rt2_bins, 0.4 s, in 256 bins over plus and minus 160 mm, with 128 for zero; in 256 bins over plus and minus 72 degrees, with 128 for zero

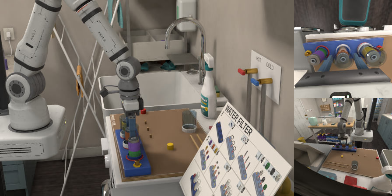R 441 -145 104, 0 0 -100, -14 99 0, 67. Base. Camera 450 -1549 708, 3 94 -33, 100 -5 -3

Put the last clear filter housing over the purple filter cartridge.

0 128 128 138 128 128 128 99 128 128 128
